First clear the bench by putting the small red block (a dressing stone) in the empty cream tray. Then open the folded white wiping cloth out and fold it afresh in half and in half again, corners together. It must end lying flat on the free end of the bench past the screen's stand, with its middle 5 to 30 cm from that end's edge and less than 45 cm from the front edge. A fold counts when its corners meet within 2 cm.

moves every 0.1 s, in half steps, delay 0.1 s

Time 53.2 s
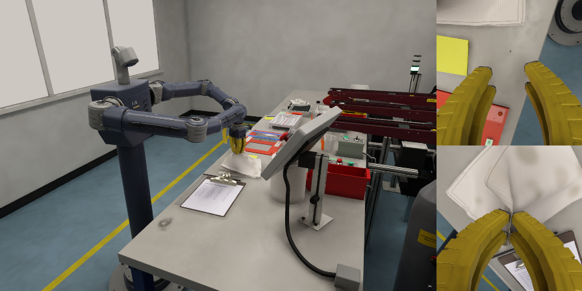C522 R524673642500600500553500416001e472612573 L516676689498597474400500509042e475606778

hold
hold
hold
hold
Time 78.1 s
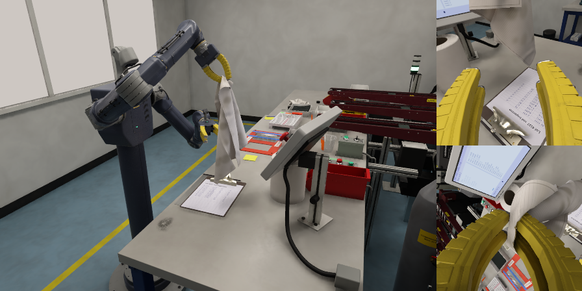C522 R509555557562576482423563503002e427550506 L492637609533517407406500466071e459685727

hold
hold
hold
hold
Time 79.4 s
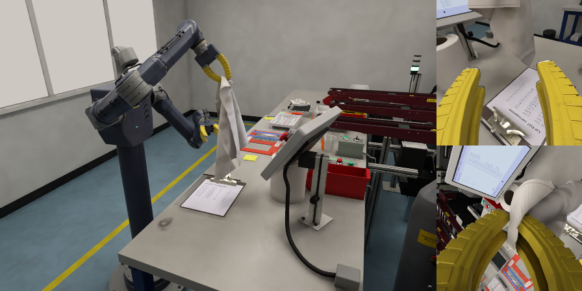C522 R509555557562576482423563503002e427550506 L492637609533517407406500466071e459685727

hold
hold
hold
hold
hold
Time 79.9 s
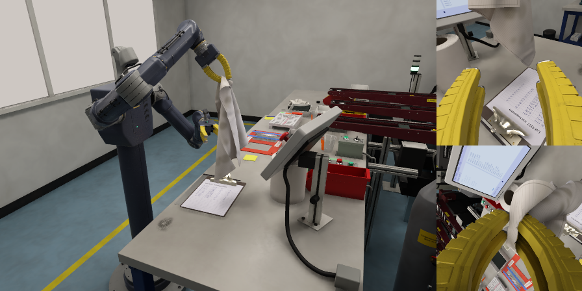C522 R509555557562576482423563503002e427550506 L492637609533517407406500466071e459685727

hold
R500500500503502499500
R504500495510512498500
R509500491518522495500
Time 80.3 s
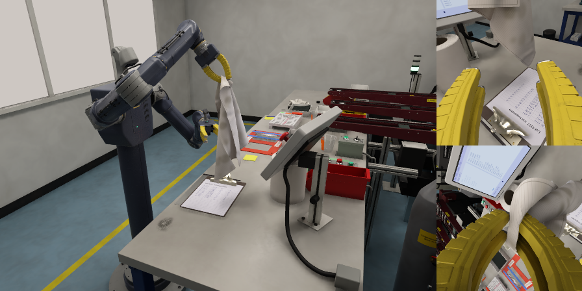C522 R509555557562576482423564504002e427550506 L492637609533517407406500466071e459685727

R510500487523526493500
R510500487523528493500e502508496
R510500487522528495500e496498498
R511500490522528495500e498500499
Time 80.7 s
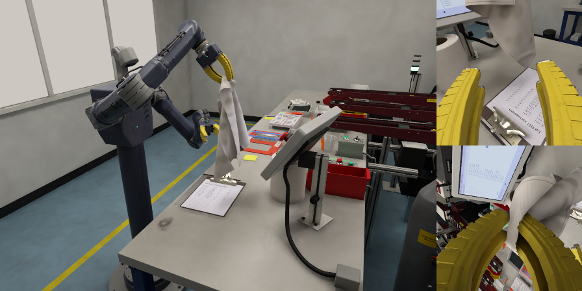C522 R511555554562576483429564528002e428553505 L492637609533517407406500466071e459685727

R510500487523528493500
R510500487523528493500
R510500487523528493500e503506499
R510500487522528495500e498498499
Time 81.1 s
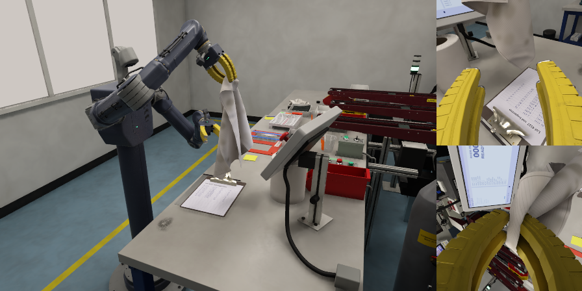C522 R513555552562577483440560552002e429554505 L492637609533517407406500466071e459685727

R510500487520528494500e500502500
R512500488521528492500e504508500
R512500488523528493500
R509500489522526495500
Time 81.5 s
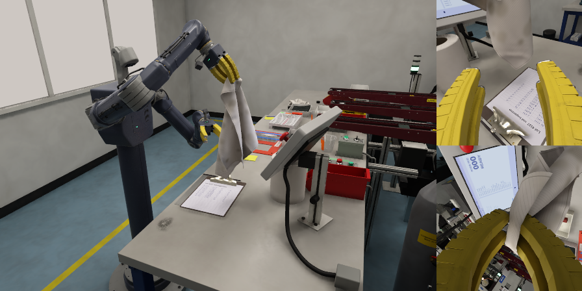C522 R515555549562576482456553573001e429554505 L492637609533517407406500466071e459685727

R505500494512516497500
hold
hold
hold
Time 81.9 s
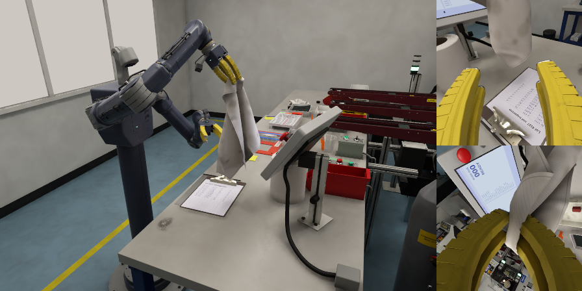C522 R517555547562577482467546583002e430556505 L492637609533517407406500466071e459685727

R500500500
hold
R499500497
hold
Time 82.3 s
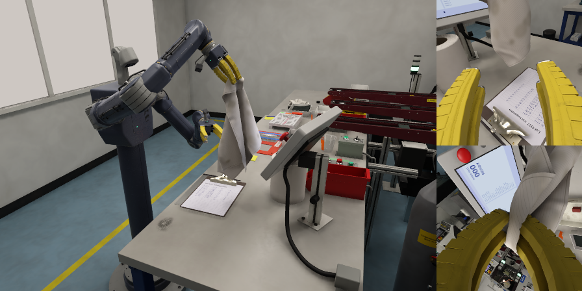C522 R517555547562577482467546582001e430556505 L492637609533517407406500466071e459685727

R498498499
hold
hold
hold
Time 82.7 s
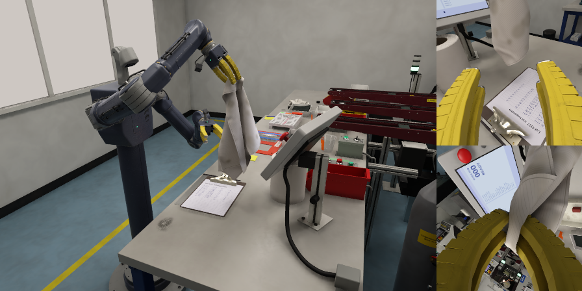C522 R516555547562577482467546582002e430556505 L492637609533517407406500466071e459685727

hold
L498498499501502498500
L494494495499504497500
L489488491495506496500
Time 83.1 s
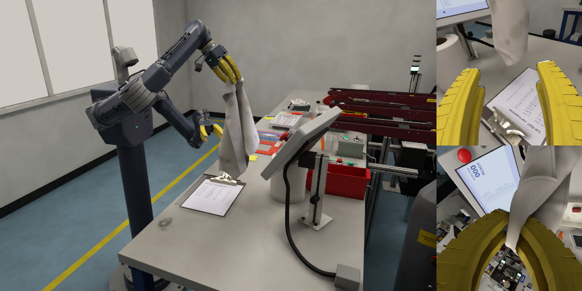C522 R516555547562577482467546582001e430556505 L492637609533517407406500467071e459685727

L484484486494510493500
L480480482493514492500e512492499
L476476480491516491500e514490498
L471470478490518489500e515490496
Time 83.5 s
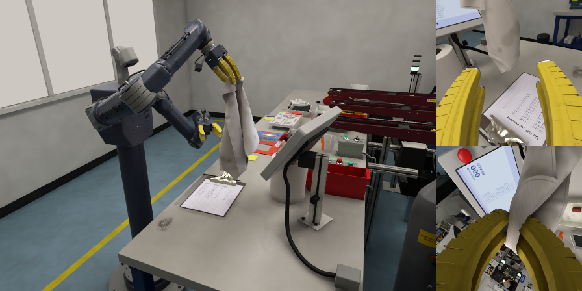C522 R516555547562577482467546582001e430556505 L489634607527512404404503473071e460684726

L466464478488518488500e516490494
L463460479484520486500e518490495
L461454480482522487500e518488495
L458450481479522488500e520486494
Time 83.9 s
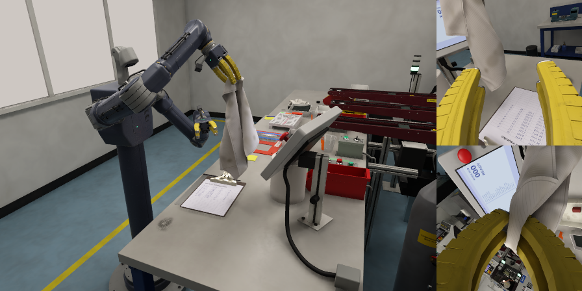C522 R516555547562577482467546582002e430556505 L482626602514502401402510486071e464682725

L457446483477522487500e520486494
L460442486473522488500e522484495
L462438492470520489500e524482496
L467436496469518490500e525480494
